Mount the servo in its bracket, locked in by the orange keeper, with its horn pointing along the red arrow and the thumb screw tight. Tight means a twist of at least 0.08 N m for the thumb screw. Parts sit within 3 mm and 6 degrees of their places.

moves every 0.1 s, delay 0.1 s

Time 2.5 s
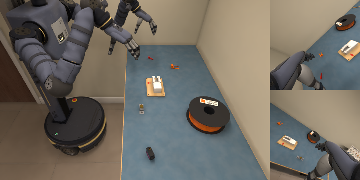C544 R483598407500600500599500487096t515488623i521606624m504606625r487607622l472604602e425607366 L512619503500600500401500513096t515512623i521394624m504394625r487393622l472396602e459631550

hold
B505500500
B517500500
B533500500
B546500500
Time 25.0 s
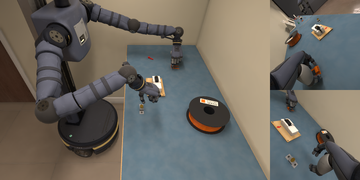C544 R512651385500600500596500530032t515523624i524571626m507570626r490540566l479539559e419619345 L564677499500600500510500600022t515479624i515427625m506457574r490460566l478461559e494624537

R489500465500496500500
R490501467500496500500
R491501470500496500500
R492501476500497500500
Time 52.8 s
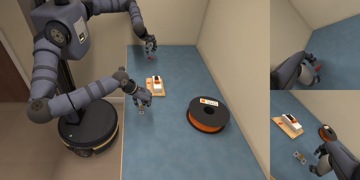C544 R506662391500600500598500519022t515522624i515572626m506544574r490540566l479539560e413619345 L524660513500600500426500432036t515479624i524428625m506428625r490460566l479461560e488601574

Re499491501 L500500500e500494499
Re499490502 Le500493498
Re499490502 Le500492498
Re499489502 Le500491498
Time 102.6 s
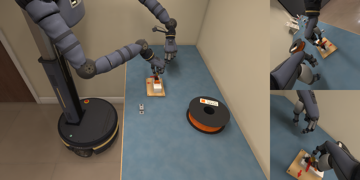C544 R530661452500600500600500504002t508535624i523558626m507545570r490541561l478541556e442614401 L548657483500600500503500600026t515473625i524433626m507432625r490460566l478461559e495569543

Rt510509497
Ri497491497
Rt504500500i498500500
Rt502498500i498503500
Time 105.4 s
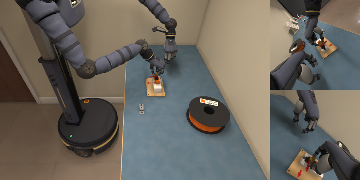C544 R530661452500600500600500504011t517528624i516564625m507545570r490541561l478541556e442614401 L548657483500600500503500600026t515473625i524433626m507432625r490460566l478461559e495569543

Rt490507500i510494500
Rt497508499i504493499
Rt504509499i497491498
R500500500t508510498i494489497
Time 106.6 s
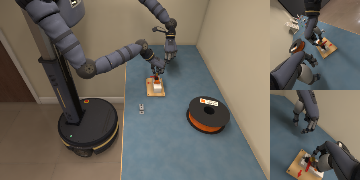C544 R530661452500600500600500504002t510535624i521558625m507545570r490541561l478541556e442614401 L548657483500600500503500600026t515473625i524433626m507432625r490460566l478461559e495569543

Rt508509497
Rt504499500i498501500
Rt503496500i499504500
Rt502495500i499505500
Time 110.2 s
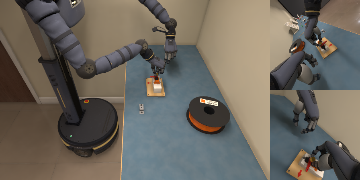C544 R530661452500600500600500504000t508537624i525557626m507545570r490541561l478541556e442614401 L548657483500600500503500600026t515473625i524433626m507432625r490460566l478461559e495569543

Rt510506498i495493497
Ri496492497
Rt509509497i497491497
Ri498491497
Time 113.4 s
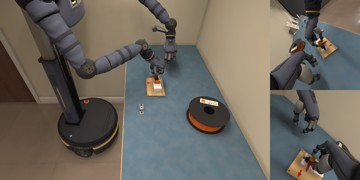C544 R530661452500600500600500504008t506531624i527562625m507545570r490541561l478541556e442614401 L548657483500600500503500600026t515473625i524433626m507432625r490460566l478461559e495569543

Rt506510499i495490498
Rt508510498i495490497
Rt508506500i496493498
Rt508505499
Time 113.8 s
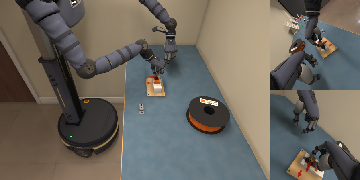C544 R530661452500600500600500504000t505538624i526556625m507545570r490541561l478541556e442614401 L548657483500600500503500600026t515473625i524433626m507432625r490460566l478461559e495569543

Rt509505499i496494497
Rt509506498i495493497
Rt510506498i495493497
Rt510507497i495492497
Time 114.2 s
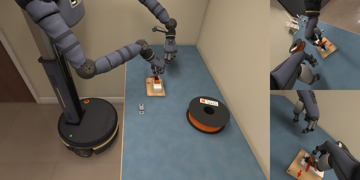C544 R530661452500600500600500504001t508536624i524558625m507545570r490541561l478541556e442614401 L548657483500600500503500600026t515473625i524433626m507432625r490460566l478461559e495569543

Ri495492497
Rt509510497
Ri498491497
Rt503499500i498502500
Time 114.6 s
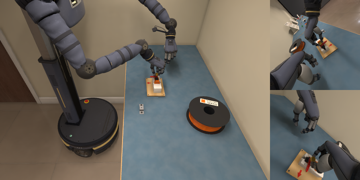C544 R530661452500600500600500504005t514532624i517560626m507545570r490541561l478541556e442614401 L548657483500600500503500600026t515473625i524433626m507432625r490460566l478461559e495569543

Rt502496500i499505500
Rt500496500
Rt496497500i504503500
Rt490501500i510499500
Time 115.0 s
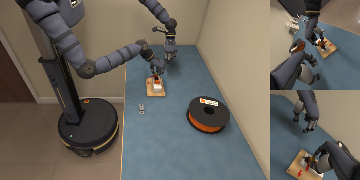C544 R530661452500600500600500504010t517529624i516564626m507545570r490541561l478541556e442614401 L548657483500600500503500600026t515473625i524433626m507432625r490460566l478461559e495569543

Rt487505500i513496500
Rt490507499i510493499
Rt497507499i503493499
Rt504509499i497491498
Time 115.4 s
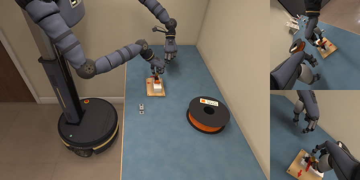C544 R530661452500600500600500504005t504533624i529561625m507545570r490541561l478541556e442614401 L548657483500600500503500600026t515473625i524433626m507432625r490460566l478461559e495569543

Rt507510499i494490498
Rt508506500i495493498
hold
Rt508505499i495493497
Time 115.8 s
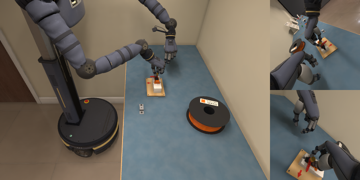C544 R530661452500600500600500504000t506538624i527556625m507545570r490541561l478541556e442614401 L548657483500600500503500600026t515473625i524433626m507432625r490460566l478461559e495569543

Rt509506498i495493497
Rt510506498i495493497
Rt510507497i495492496
Rt510508497
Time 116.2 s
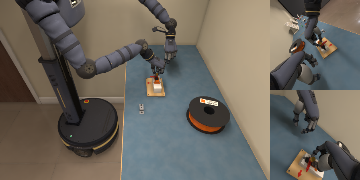C544 R530661452500600500600500504002t508535624i523558626m507545570r490541561l478541556e442614401 L548657483500600500503500600026t515473625i524433626m507432625r490460566l478461559e495569543

Rt509509497i496491497
Rt508510497
Rt504500500i498501500
Rt502497500i499503500
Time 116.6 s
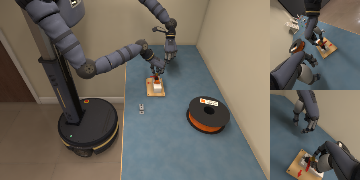C544 R530661452500600500600500504005t516533624i516560626m507545570r490541561l478541556e442614401 L548657483500600500503500600026t515473625i524433626m507432625r490460566l478461559e495569543

Rt501495500i499504500
Rt498497500i502503500
Rt492499500i508501500
Rt487503500i512497500
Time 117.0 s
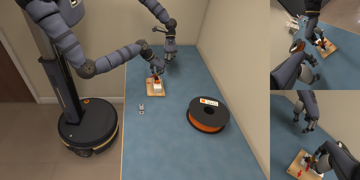C544 R530661452500600500600500504011t517529624i516564626m507545570r490541561l478541556e442614401 L548657483500600500503500600026t515473625i524433626m507432625r490460566l478461559e495569543

Rt488506500i512494500
Rt494507499i506493499
Rt502509499i499492498
Rt507510498i495490497
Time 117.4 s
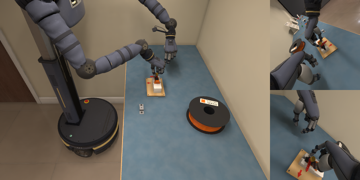C544 R530661452500600500600500504004t503533624i529559626m507545570r490541561l478541556e442614401 L548657483500600500503500600026t515473625i524433626m507432625r490460566l478461559e495569543

Rt507509499i494490498
Rt508505499i496493498
Ri496494497
Rt509505499i496494497
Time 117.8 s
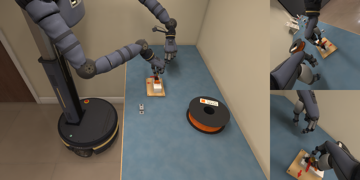C544 R530661452500600500600500504000t506538624i526555626m507545570r490541561l478541556e442614401 L548657483500600500503500600026t515473625i524433626m507432625r490460566l478461559e495569543

Rt509505498i495494497
Rt509506498i495493497
Rt510507497i495493497
Ri495492497
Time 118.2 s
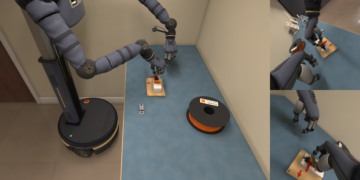C544 R530661452500600500600500504002t510535624i522558625m507545570r490541561l478541556e442614401 L548657483500600500503500600026t515473625i524433626m507432625r490460566l478461559e495569543

Rt508509497
hold
Rt502498500i499503500
Rt501495500i499506500
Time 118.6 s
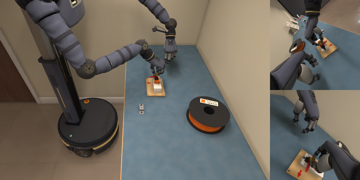C544 R530661452500600500600500504004t517533624i516559625m507545570r490541561l478541556e442614401 L548657483500600500503500600026t515473625i524433626m507432625r490460566l478461559e495569543

Rt499495500i500505500
Rt494497500i505502500
Rt489501500i511498500
Rt487505500i513495500
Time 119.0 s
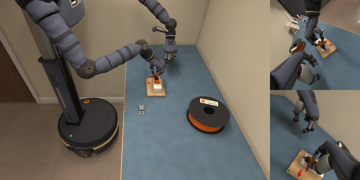C544 R530661452500600500600500504011t516529624i517564625m507545570r490541561l478541556e442614401 L548657483500600500503500600026t515473625i524433626m507432625r490460566l478461559e495569543

R500500500t491507500i508494500
Rt498508499i501493499
Rt505510499i496491498
Rt508510498i494490497
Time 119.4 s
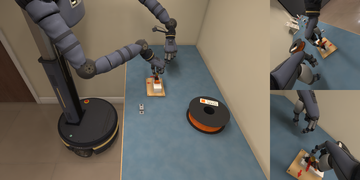C544 R530661452500600500600500504002t503535624i529558625m507545570r490541561l478541556e442614401 L548657483500600500503500600026t515473625i524433626m507432625r490460566l478461559e495569543

Rt509506500i496493498
hold
Rt508505499
Rt508506498i496493497
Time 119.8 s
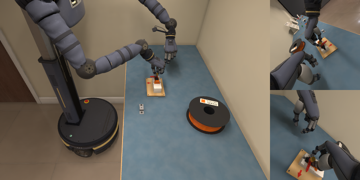C544 R530661452500600500600500504000t506537624i526557625m507545570r490541561l478541556e442614401 L548657483500600500503500600026t515473625i524433626m507432625r490460566l478461559e495569543

Rt508506498
Rt508506498i495493497
Rt508507498
Rt508508498i497492497
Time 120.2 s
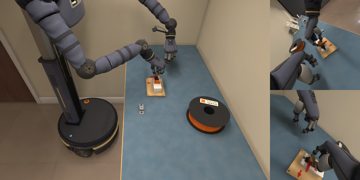C544 R530661452500600500600500504002t509535624i523558625m507545570r490541561l478541556e442614401 L548657483500600500503500600026t515473625i524433626m507432625r490460566l478461559e495569543

Ri498492497
Rt501499500i500501500
Rt499496500i501504500
hold
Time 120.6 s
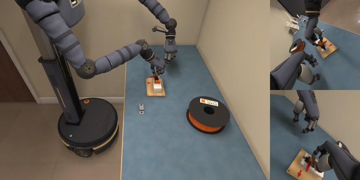C544 R530661452500600500600500504004t512533625i521560626m507545570r490541561l478541556e442614401 L548657483500600500503500600026t515473625i524433626m507432625r490460566l478461559e495569543

Rt497498499i503502499
Rt494501500i505499500
Rt493503500i507497500
Rt494504500i506496500
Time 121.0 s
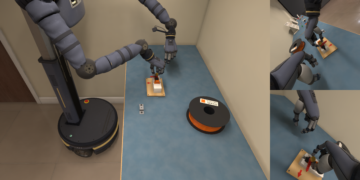C544 R530661452500600500600500504009t508530624i524563625m507545570r490541561l478541556e442614401 L548657483500600500503500600026t515473625i524433626m507432625r490460566l478461559e495569543

Rt499506499i502494499
Rt504508499i497492498
Rt508510499i494490498
Rt509506499
